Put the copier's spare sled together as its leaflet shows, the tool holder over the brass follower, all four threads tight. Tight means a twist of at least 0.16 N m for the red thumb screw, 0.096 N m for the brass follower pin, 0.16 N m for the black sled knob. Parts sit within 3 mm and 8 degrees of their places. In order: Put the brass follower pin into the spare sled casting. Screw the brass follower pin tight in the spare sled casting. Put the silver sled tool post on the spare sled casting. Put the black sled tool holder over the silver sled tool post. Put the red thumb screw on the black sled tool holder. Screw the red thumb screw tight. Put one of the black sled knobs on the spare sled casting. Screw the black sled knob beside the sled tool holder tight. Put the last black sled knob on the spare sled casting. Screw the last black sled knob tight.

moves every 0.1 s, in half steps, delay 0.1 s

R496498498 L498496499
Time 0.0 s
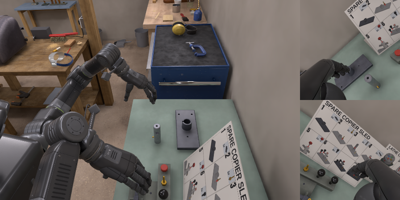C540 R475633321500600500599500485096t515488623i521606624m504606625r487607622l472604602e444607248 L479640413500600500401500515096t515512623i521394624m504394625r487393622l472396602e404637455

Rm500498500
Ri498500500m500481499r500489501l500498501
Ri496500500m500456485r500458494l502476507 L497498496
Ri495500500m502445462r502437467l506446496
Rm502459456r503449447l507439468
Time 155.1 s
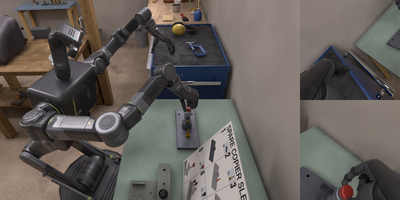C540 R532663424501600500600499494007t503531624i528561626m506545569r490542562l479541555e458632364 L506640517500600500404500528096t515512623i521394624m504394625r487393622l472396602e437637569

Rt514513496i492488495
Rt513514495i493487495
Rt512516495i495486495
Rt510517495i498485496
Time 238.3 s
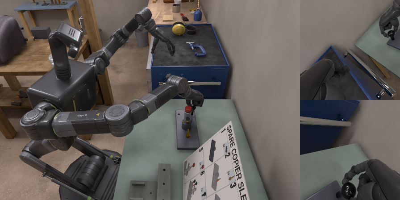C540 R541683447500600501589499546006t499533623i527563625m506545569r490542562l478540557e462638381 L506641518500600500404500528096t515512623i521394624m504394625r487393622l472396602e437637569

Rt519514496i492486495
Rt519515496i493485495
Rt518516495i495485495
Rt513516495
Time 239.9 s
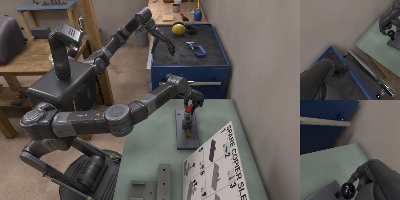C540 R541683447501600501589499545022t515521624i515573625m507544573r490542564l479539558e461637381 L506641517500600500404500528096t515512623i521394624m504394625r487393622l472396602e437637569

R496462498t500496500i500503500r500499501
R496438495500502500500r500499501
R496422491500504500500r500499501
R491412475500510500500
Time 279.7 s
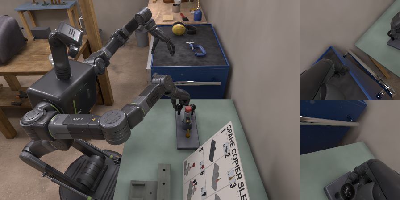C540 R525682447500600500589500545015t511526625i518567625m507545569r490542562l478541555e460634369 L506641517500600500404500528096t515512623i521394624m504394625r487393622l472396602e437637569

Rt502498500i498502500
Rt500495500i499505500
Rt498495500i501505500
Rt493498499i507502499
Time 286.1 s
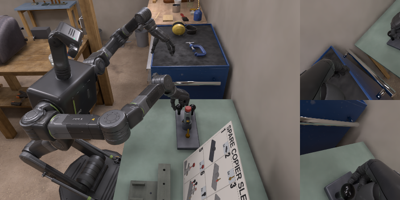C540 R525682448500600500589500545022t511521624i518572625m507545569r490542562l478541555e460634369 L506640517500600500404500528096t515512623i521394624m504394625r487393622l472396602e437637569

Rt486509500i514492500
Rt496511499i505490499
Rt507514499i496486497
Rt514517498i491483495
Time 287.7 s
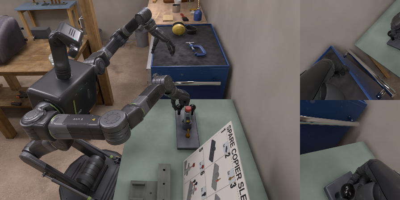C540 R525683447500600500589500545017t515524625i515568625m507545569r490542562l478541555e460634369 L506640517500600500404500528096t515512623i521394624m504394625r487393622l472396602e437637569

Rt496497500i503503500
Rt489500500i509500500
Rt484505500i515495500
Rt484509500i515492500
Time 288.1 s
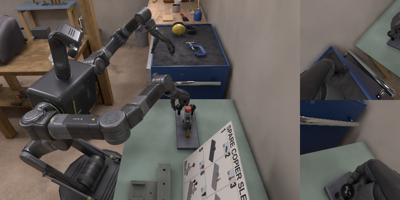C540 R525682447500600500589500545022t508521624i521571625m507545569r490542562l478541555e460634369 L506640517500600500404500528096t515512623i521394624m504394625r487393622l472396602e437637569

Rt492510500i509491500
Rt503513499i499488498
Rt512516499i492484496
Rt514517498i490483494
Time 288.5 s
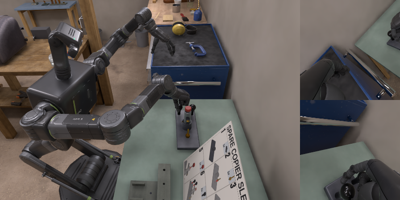C540 R525682447500600500589500545006t497532624i532561625m507545569r490542562l478541555e460634369 L506641517500600500404500528096t515512623i521394624m504394625r487393622l472396602e437637569

Rt516511499i492487495
Ri492487495
Rt516512498i492487494
Rt515513497i491486494
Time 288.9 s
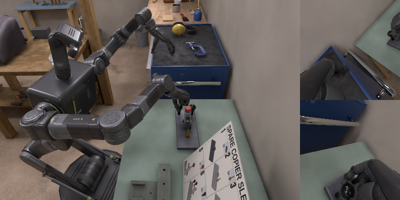C540 R525682447500600500589500545009t501530625i529562625m507545569r490542562l478541555e460634369 L506640517500600500404500528096t515512623i521394624m504394625r487393622l472396602e437637569

Rt516515495
Ri493484494
Rt513518494i494483494
Rt512519494i495483494
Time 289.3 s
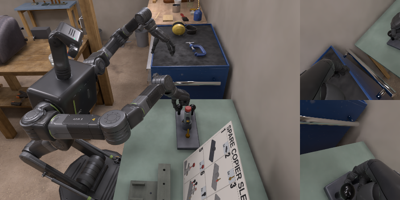C540 R525682447500600500589500545014t509526625i521566626m507545569r490542562l478541555e460634369 L506641517500600500404500528096t515512623i521394624m504394625r487393622l472396602e437637569

hold
Rt502498500i497503500
Rt500495500i499505500
Rt498495500i501505500
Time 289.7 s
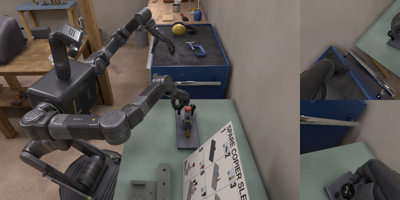C540 R525683447500600500589500545017t515524625i515569625m507545569r490542562l478541555e460634369 L506640517500600500404500528096t515512623i521394624m504394625r487393622l472396602e437637569

Rt493498499i507502499
Rt486503500i513497500
Rt483508500i516493500
Rt488509500i512491500
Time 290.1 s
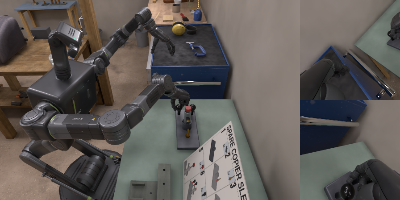C540 R525682448500600500589500545020t504522625i525570625m507545569r490542562l478541555e460634369 L506641517500600500404500528096t515512623i521394624m504394625r487393622l472396602e437637569

Rt498511500i503490499
Rt509515499i494486497
Rt513517498i490483495
Rt516512499i492486495
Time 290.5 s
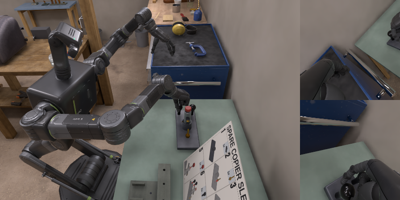C540 R525682447500600500589500545006t498532625i531561625m507545569r490542562l478541555e460634369 L506641517500600500404500528096t515512623i521394624m504394625r487393622l472396602e437637569

Rt516511499
Rt516512498i492487494
Rt515513497i491486494
Rt515515496i491486494
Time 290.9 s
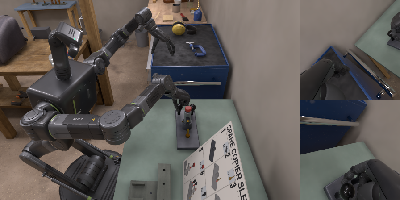C540 R525682447500600500589500545010t502529625i528563625m507545569r490542562l478541555e460634369 L506641517500600500404500528096t515512623i521394624m504394625r487393622l472396602e437637569

Rt515516495i493484494
Rt514518494i494484494
Ri495483494
Rt510519494
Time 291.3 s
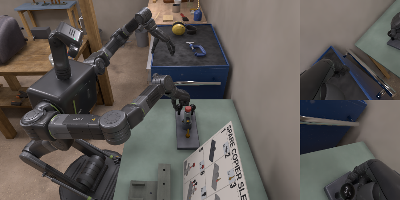C540 R525683447500600500589500545015t511526625i519567625m507545569r490542562l478541555e460634369 L506641517500600500404500528096t515512623i521394624m504394625r487393622l472396602e437637569

Rt503499499i497501499
Rt501496499i499504500
Rt500495500i500505500
R496496498t495497500i504503500
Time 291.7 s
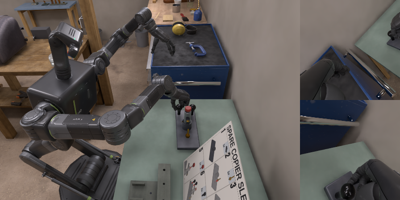C540 R525682448500600500589500545020t515523624i515570625m507545569r490542562l478541555e460634369 L506640517500600500404500528096t515512623i521394624m504394625r487393622l472396602e437637569

Rt488501500i511499500
Rt483506500i515494500
Rt485509500i515491500
Rt494510500i507491499
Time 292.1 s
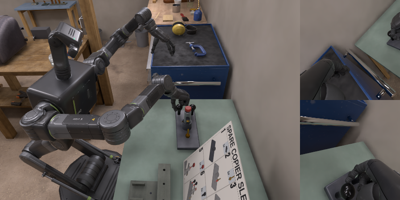C540 R525682447500600500589500545018t500524625i528568625m507545569r490542562l478541555e460634369 L506641517500600500404500528096t515512623i521394624m504394625r487393622l472396602e437637569

Rt505514500i497487498
Rt513517498i491484495
Rt516512499i491486495
hold
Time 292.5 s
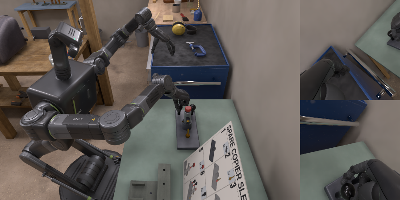C540 R525682447500600500589500545006t498532625i531561625m507545569r490542562l478541555e460634369 L506641517500600500404500528096t515512623i521394624m504394625r487393622l472396602e437637569

R498496499t515511499i492487495
Rt515513497i492486494
Rt515514496i491486494
Rt515515495
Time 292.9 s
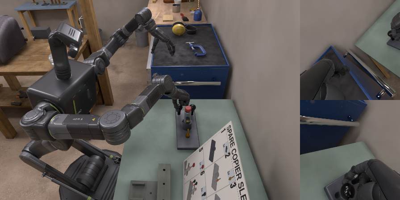C540 R525682447500600500589500545011t503529625i527564625m507545569r490542562l478541555e460634369 L506641517500600500404500528096t515512623i521394624m504394625r487393622l472396602e437637569

Rt514517495i493484494
Rt513518494i495483494
Ri496483494
Rt503500499i495501499
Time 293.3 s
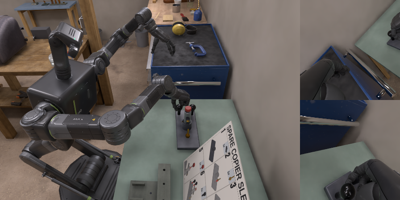C540 R525683447500600500589500545015t512526625i518567625m507545569r490542562l478541555e460635369 L506641517500600500404500528096t515512623i521394624m504394625r487393622l472396602e437637569

Rt501497500i497503500
Rt500495500i499505500
Rt498496500i502503500
Rt492499500i509500500
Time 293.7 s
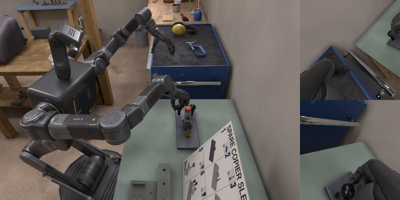C540 R525682448500600500589500545021t514522625i515571625m507545569r490542562l478541555e460634369 L506640517500600500404500528096t515512623i521394624m504394625r487393622l472396602e437637569

Rt485504500i514496500
Rt484508500i516492500
Rt490510499i510491499
Rt501512499i501489498
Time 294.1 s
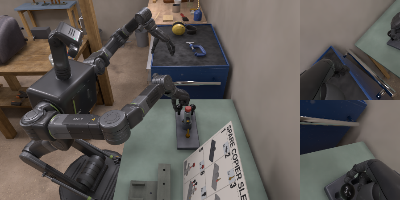C540 R525682447500600500589500545015t498525625i531566625m507545569r490542562l478541555e460634369 L506641517500600500404500528096t515512623i521394624m504394625r487393622l472396602e437637569

Rt510516498i493485496
Rt513517498i490483495
Rt515511500i491486496
Rt515511499
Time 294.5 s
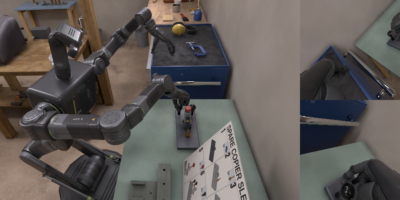C540 R525682447500600500589500545006t498532624i531561625m507545569r490542562l478541555e460634369 L506640517500600500404500528096t515512623i521394624m504394625r487393622l472396602e437637569

Rt516512498i492487494
Rt516514497i492486494
Rt515515495i491486493
Rt515516495
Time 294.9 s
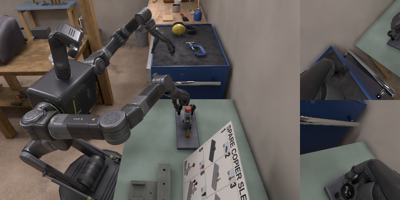C540 R525682447500600500589500545012t504528625i526564625m507545569r490542562l478541555e460634369 L506641517500600500404500528096t515512623i521394624m504394625r487393622l472396602e437637569

Rt514518494i494483494
Rt512519494i496483494
hold
Rt502499500i496502500
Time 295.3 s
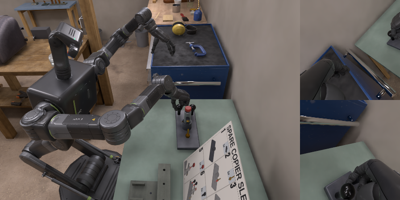C540 R525683447500600500589500545015t513526625i517567625m507545569r490542562l478541555e460634369 L506641517500600500404500528096t515512623i521394624m504394625r487393622l472396602e437637569

Rt500495500i498504500
Ri500504500
Rt494497500i505502500
Rt487502500i512498500
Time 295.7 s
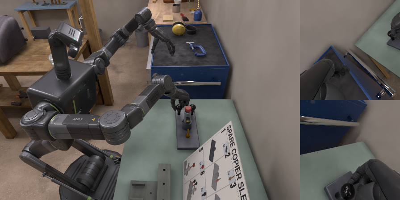C540 R525682447500600500589500545022t514522625i515571625m507545569r490542562l478541555e460634369 L506640517500600500404500528096t515512623i521394624m504394625r487393622l472396602e437637569

Rt483507500i516494500
Rt486509499i514492500
Rt496511499i505490499
Rt507514499i495486497
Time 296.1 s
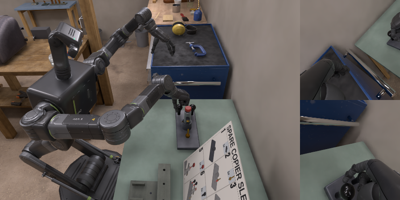C540 R525682447500600500589500545012t496528624i533565625m507545569r490542562l478541555e460634369 L506641517500600500404500528096t515512623i521394624m504394625r487393622l472396602e437637569

Rt513517499i490483495
Rt516511500i491486496
Rt516511499
Rt516512498i492487494
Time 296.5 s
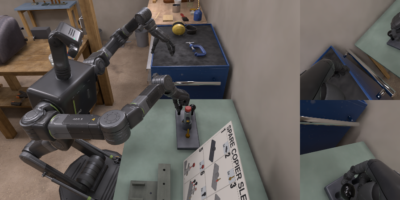C540 R525682448500600500589500545007t499531625i530562626m507545569r490542562l478541555e460634369 L506640517500600500404500528096t515512623i521394624m504394625r487393622l472396602e437637569

Rt515513497
Rt515515496i492485493
Rt515516495i493484494
Rt514517495i493484494
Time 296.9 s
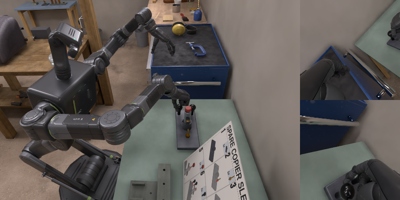C540 R525682447500600500589500545013t506527625i525565625m507545569r490542562l478541555e460634369 L506641517500600500404500528096t515512623i521394624m504394625r487393622l472396602e437637569

Rt513518494i495483494
Ri497482494
Rt503499500i496501500
Rt502497500i498503500
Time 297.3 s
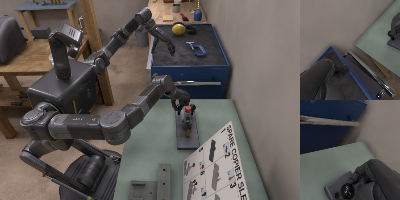C540 R525683447500600500589500545016t514526625i516567625m507545569r490542562l478541555e460634369 L506641517500600500404500528096t515512623i521394624m504394625r487393622l472396602e437637569

Rt501495500i499505500
Rt497497499i503503499
Rt490500499i510500499
Rt484505500i515495500
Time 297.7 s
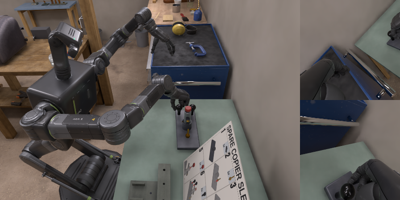C540 R525682447500600500589500545022t513521624i517572625m507545569r490542562l478541555e460634369 L506640517500600500404500528096t515512623i521394624m504394625r487393622l472396602e437637569

Rt484508500i515492500
Rt491510500i508491500
Rt502513499i499488498
Rt511517499i492484496
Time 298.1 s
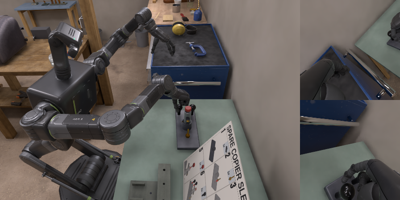C540 R525682447500600500589500545009t496530624i533563625m507545569r490542562l478541555e460634369 L506641517500600500404500528096t515512623i521394624m504394625r487393622l472396602e437637569

Rt514517498i490483495
Rt516511500i492486496
Rt516511499i492487495
Rt516512498i492486494
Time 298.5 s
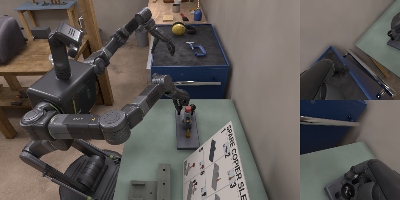C540 R525682447500600500589500545007t499531625i530562626m507545569r490542562l478541555e460634369 L506640517500600500404500528096t515512623i521394624m504394625r487393622l472396602e437637569

Rt516513496i491486493
Rt516515495i492485493
Rt515517495i493484494
Rt513518494i494483494
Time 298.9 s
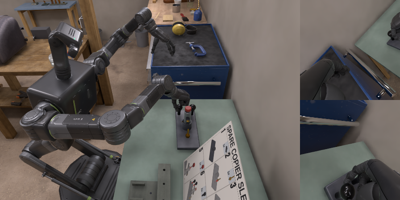C540 R525683447500600500589500545014t507527625i523566625m507545569r490542562l478541555e460634369 L506641517500600500404500528096t515512623i521394624m504394625r487393622l472396602e437637569

Rt512519494
hold
Rt502498499i499502500
Rt499495499i499505500
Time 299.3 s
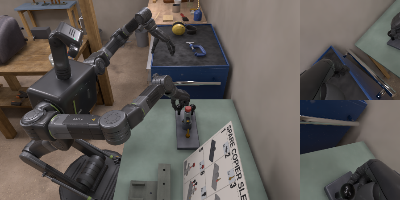C540 R525683447500600500589500545016t516525625i515567625m507545569r490542562l478541555e460634369 L506640517500600500404500528096t515512623i521394624m504394625r487393622l472396602e437637569

Rt498495500i501504500
Rt492498500i506501500
Rt486503500i513497500
Rt483508500i516493500
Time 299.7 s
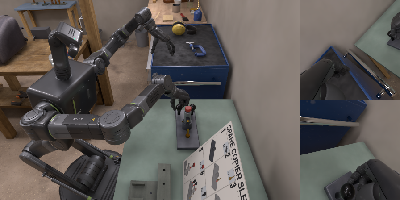C540 R525682448500600500589500545022t510521624i519571625m507545569r490542562l478541555e460634369 L506640517500600500404500528096t515512623i521394624m504394625r487393622l472396602e437637569

Rt488510500i512491500
Rt498511500i503490499
Rt508515499i494486497
Rt514517498i491483494
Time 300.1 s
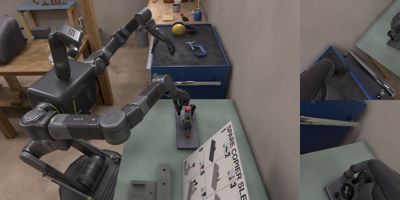C540 R525682447500600500589500545007t497531625i532562625m507545569r490542562l478541555e460634369 L506641517500600500404500528096t515512623i521394624m504394625r487393622l472396602e437637569

R498498499t516511499i492486495
Rt516511499
Rt516511498i491487494
Rt515513497i491486494
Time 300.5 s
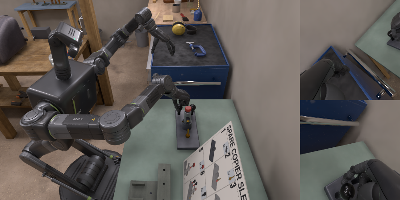C540 R525682447500600500589500545008t501530625i530562625m507545569r490542562l478541555e460634369 L506640517500600500404500528096t515512623i521394624m504394625r487393622l472396602e437637569

Rt516515496i491486494
Rt515516495i492485494
Rt514518495i493484494
Rt513519494i495483494
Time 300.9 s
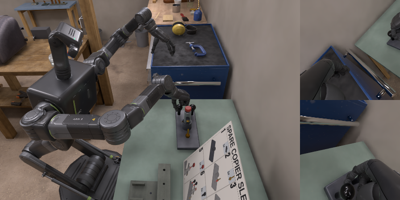C540 R525683448500600500589500545014t508526625i522566625m507545569r490542562l478541555e460634369 L506641517500600500404500528096t515512623i521394624m504394625r487393622l472396602e437637569

hold
Rt503499499i497501500
Rt501496499i498504500
Rt500496500i499505500
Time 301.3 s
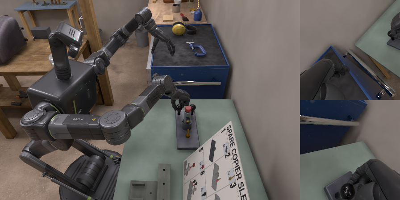C540 R525683447500600500589500545018t514524625i515568625m507545569r490542562l478541555e460634369 L506640517500600500404500528096t515512623i521394624m504394625r487393622l472396602e437637569

R496496498t495498500i504503500
Rt488501500i511499500
Rt484506500i516494500
Rt485509500i515492500
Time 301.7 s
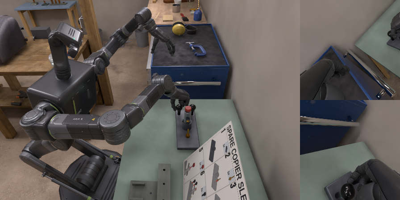C540 R525682448500600500589500545021t506522624i522571625m507545569r490542562l478541555e460634369 L506640517500600500404500528096t515512623i521394624m504394625r487393622l472396602e437637569

Rt494510500i507491499
Rt505514499i497487497
Rt513517498i491483495
Rt516512500i491486496
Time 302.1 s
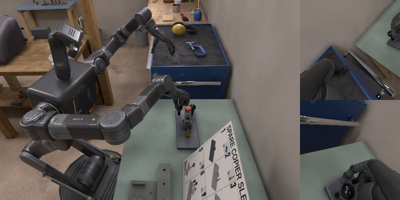C540 R525683447500600500589500545006t498532624i532561625m507545569r490542562l478541555e460634369 L506641517500600500404500528096t515512623i521394624m504394625r487393622l472396602e437637569

Rt516511499
Ri492487495
Rt515513497i492486494
Rt515514496i491485493
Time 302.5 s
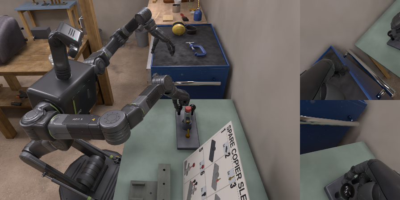C540 R525682447500600500589500545009t501530625i529563626m507545569r490542562l478541555e460634369 L506640517500600500404500528096t515512623i521394624m504394625r487393622l472396602e437637569

Rt516515495i492485493
Rt516516495i492485494
Rt516517495
Rt516518495i495484495
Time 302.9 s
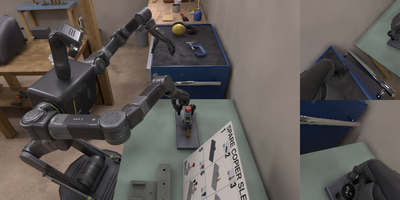C540 R525683448500600500589500546013t505527624i521566625m507545569r490542562l478541555e460635369 L506641518500600500404500528096t515512623i521394624m504394625r487393622l472396602e437637569

Rt510518495
Rt509511498i499490497
Rt508499500i499500499
Rt508494501i498506500
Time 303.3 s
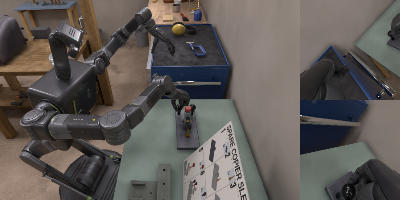C540 R525683448500600500589500546014t507527624i516567625m507545569r490542562l478541555e460635369 L506640518500600500404500528096t515512623i521394624m504394625r487393622l472396602e437637569

hold
hold
hold
hold
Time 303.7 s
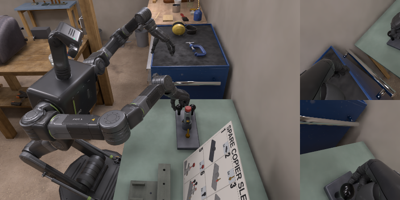C540 R525682447500600500589500545022t514521625i514572625m507545569r490542562l478541555e460634369 L506640517500600500404500528096t515512623i521394624m504394625r487393622l472396602e437637569

hold
Rm500500502r500500502l500499501
Ri501500500m499500502l500500502
Rt501501500l501498503
R498486499t500496500i500504500m500500502r500500502l501499503
R498466499m500500502r500499501
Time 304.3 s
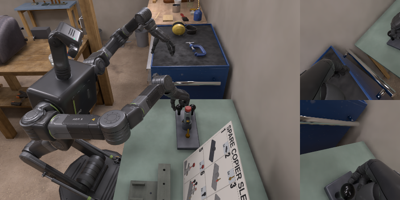C540 R525682447500600500589500545023t515521625i515573625m506545571r490542564l479540558e460634369 L506641517500600500404500528096t515512623i521394624m504394625r487393622l472396602e437637569

R496446500r500499501
R492436498m500499502r500499501
R480430499m500499501
R464424500m500499501
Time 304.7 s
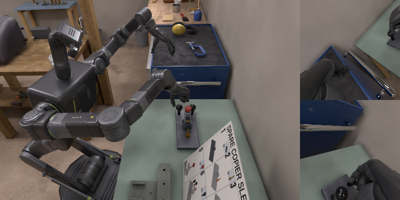C540 R524672448500600500589500545028t514517625i515577625m506544573r490540566l479539559e459628369 L506640517500600500404500528096t515512623i521394624m504394625r487393622l472396602e437637569

R447420502
R438420502
R436422501
R441426501
